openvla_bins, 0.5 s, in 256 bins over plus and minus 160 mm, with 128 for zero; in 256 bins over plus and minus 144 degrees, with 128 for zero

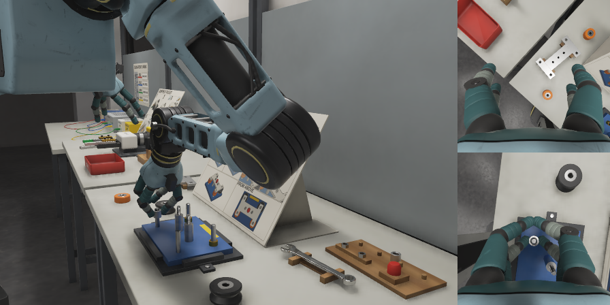R -164 115 902, -27 77 58, 84 -11 54, 0, tips 19 -6 130, 19 6 130, -19 14 131, -19 -14 131. L -323 -108 1203, 18 78 60, 93 7 -37, 112, tips 19 66 131, 19 -66 131, -19 -66 131, -19 66 131. Base. Camera 353, 0 -98 -19

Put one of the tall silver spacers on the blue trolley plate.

127 137 130 128 128 128 0 128 128 128 128 128 128 128 128 128 128 128 128 128 128 128 128 128 128 255 128 128 128 128 128 128 128 128 128 128 128 128 128 128 128
